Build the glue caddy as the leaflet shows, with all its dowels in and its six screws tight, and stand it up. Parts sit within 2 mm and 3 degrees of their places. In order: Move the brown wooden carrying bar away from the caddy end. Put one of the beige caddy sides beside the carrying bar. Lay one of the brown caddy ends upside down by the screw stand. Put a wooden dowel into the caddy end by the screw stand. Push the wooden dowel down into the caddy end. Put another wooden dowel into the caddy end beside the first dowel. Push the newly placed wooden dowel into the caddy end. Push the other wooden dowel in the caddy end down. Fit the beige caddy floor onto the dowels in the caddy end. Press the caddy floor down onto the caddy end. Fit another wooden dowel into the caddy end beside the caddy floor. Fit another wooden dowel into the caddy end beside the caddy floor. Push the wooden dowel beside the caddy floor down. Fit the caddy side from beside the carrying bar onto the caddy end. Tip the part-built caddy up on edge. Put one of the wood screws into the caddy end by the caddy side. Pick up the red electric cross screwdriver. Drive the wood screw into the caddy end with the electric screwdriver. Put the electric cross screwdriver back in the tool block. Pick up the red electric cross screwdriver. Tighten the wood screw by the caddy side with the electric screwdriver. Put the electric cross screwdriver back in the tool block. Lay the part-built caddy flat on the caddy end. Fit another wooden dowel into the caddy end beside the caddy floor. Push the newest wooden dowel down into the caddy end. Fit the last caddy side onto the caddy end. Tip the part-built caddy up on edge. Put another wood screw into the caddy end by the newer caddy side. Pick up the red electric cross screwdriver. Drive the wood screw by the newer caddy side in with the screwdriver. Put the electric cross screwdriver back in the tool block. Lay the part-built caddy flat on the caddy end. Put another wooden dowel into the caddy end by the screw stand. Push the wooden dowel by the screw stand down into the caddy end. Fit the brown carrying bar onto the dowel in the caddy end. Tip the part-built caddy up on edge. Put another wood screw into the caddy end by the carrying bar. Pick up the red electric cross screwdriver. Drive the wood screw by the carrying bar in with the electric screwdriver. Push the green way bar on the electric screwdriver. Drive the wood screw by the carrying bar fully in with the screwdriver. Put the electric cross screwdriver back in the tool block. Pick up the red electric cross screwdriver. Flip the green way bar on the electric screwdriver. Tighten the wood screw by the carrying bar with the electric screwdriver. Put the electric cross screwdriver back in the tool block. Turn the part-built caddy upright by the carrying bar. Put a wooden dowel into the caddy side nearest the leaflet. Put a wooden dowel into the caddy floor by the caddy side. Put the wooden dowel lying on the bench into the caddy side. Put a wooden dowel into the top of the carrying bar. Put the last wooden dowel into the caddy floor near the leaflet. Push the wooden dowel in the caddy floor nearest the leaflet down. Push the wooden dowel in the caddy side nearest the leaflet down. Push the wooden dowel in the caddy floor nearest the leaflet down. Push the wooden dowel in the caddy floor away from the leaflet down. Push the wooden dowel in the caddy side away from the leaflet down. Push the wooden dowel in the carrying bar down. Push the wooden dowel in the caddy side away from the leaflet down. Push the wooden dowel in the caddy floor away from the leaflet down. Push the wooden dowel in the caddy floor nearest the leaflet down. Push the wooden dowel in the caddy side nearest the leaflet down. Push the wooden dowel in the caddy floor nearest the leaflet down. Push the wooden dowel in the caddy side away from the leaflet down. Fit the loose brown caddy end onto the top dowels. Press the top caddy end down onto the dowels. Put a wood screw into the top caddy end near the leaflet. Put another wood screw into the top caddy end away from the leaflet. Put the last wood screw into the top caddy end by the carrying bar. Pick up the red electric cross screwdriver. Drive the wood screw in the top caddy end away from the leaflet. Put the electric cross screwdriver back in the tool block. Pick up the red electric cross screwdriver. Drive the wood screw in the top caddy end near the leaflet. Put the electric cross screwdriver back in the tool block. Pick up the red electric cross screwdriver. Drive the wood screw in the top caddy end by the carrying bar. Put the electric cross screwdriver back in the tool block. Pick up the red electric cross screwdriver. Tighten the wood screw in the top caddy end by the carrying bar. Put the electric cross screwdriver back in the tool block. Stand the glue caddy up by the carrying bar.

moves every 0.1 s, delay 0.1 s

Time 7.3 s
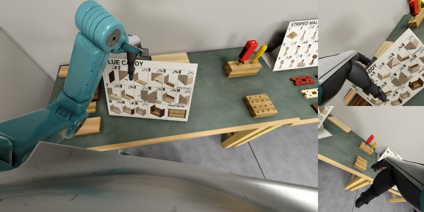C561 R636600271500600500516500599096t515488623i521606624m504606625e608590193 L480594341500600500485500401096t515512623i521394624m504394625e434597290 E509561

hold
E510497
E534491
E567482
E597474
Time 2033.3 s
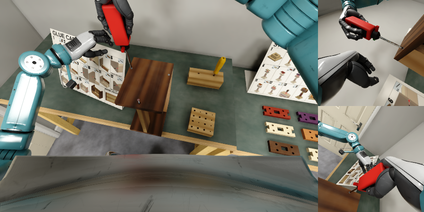C562 R470559340497600500410497543033t502522622i523567625m506575627e559531308 L449587357543565563438572468021t515471624i521436626m504435625e399594255 E500562

hold
hold
hold
hold
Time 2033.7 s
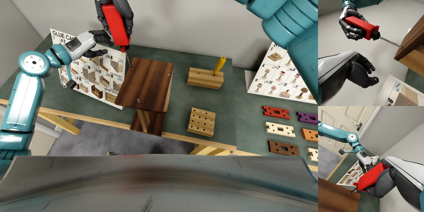C562 R470559340497600500410497543033t502522622i523567625m506575627e559531308 L449587357543565563438572468021t515471624i521436626m504435625e399594255 E500562

hold
hold
hold
R504516502
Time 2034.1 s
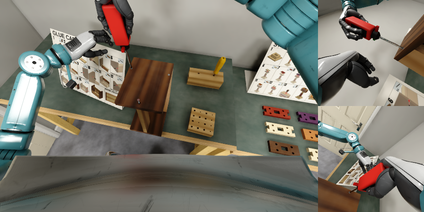C562 R470559340497600500410497543033t502522622i523567625m506575627e559531308 L449587357543565563438572468021t515471624i521436626m504435625e399594255 E500562

R504517502
hold
R504517503
hold
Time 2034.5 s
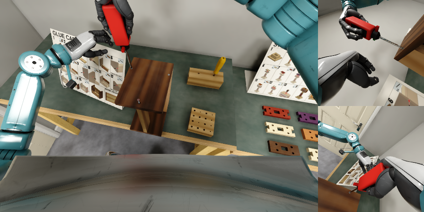C562 R470559340497600501410497543033t501523622i523567625m506575627e559531309 L449587357543565563438572468021t515471624i521436626m504435625e399594255 E500562

hold
hold
hold
hold
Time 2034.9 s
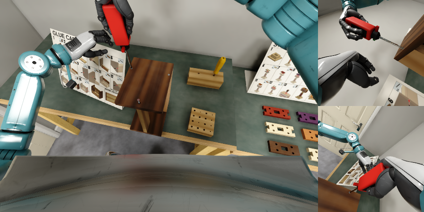C562 R470559340497600500410497543033t501523622i523567625m506575627e559531309 L449587357543565563438572468021t515471624i521436626m504435625e399594255 E500562

R504518502
R504519502
hold
hold
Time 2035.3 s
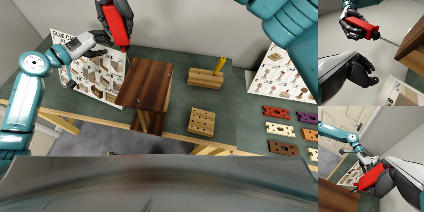C562 R470559340497600501410497543033t501523622i523567625m506575627e559531309 L449587357543565563438572468021t515471624i521436626m504435625e399594255 E500562

hold
hold
hold
R504516503
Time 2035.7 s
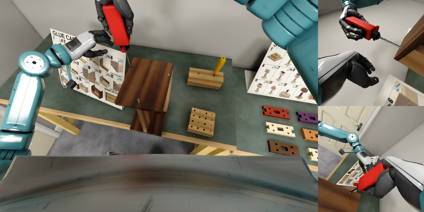C562 R470559340497600501410497543033t501523622i523567625m506575627e559531309 L449587357543565563438572468021t515471624i521436626m504435625e399594255 E500562

R504514503
R503511503
R503508503
R503506502
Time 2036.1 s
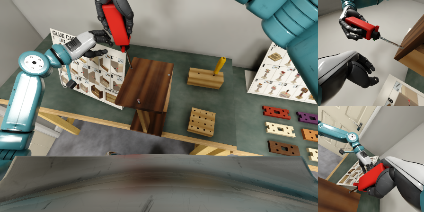C562 R470559340498600500410498543033t501523622i523567625m505575627e559531308 L449587357543565563438572468021t515471624i521436626m504435625e399594255 E500562

R503505501
R502505501
hold
hold
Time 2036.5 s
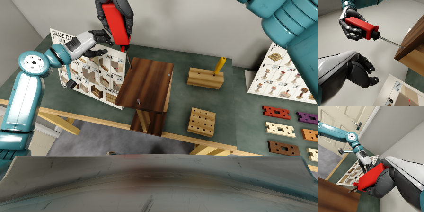C563 R475558341498600500410498543033t502522622i523567625m505575627e564530310 L454586358542565563438572468021t515471624i521436626m504435625e404593256 E500562

R503507500
R503509500
R503511501
R503513501
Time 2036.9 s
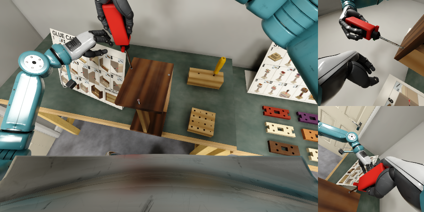C562 R470559340497600500410498544033t501523622i523567625m505575627e559531308 L449587357543565563438572468021t515471624i521436626m504435625e399594255 E500562

R503514501
R503515501
R502516502
hold
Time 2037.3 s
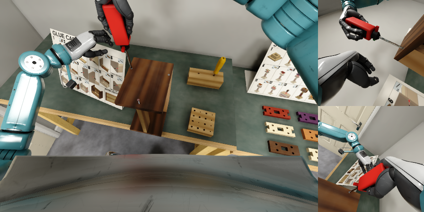C562 R470559340497600501410497544033t501523622i523567625m505575627e559531308 L449587357543565563438572468021t515471624i521436626m504435625e399594255 E500562

R503517501
hold
R504517501
hold
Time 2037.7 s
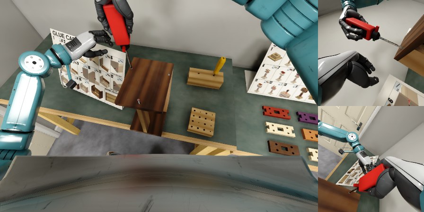C562 R470559340497600501410497543032t497523621i523565624m506575627e559532308 L449587357543565563438572468021t515471624i521436626m504435625e399594255 E500562

hold
hold
Rt523543484i497474489
hold
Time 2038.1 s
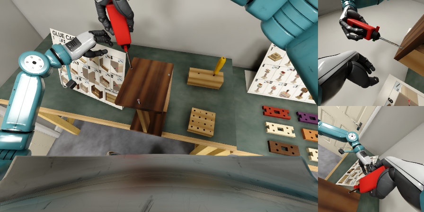C562 R470560340497600501410497543030t492523620i523562623m506574626e559532308 L449587357543565563438572468021t515471624i521436626m504435625e399594255 E500562

hold
R504516502
R504517502
hold
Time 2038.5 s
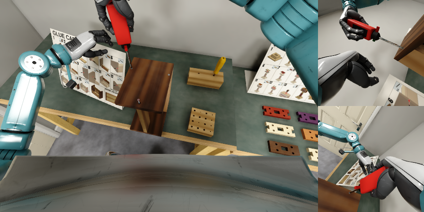C562 R470560340497600501410497543030t489523619i519562623m505573626e559532308 L449587357543565563438572468021t515471624i521436626m504435625e399594255 E500562

hold
hold
R505517503
R505518503
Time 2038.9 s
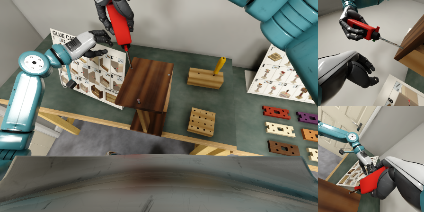C562 R470560340497600501410497543029t489523618i519562623m505573626e559532308 L449587357543565563438572468021t515471624i521436626m504435625e399594255 E500562

hold
hold
hold
R505519503
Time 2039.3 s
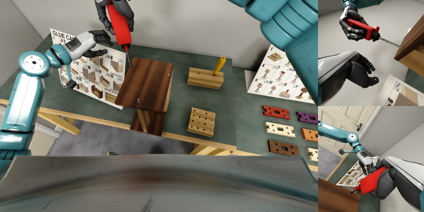C562 R470560340496600500410497543029t488523618i519562623m506573626e559532309 L449587357543565563438572468021t515471624i521436626m504435625e399594255 E500562

hold
hold
R505519502
R506519502
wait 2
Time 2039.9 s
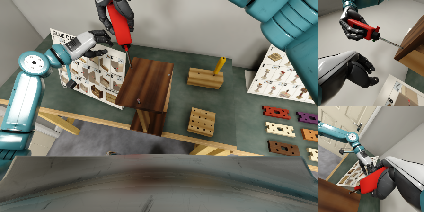C562 R470560340496600501410496543029t488523618i519562623m506573626e559532309 L449587357543565563438572468021t515471624i521436626m504435625e399594255 E500562

R505520503
hold
hold
hold
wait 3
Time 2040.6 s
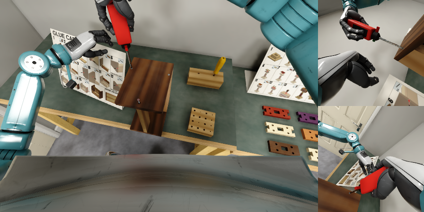C562 R470560340496600501410496543029t488523618i519562623m506573626e559533309 L449587357543565563438572468021t515471624i521436626m504435625e399594255 E500562

hold
hold
R505518503
R505515503
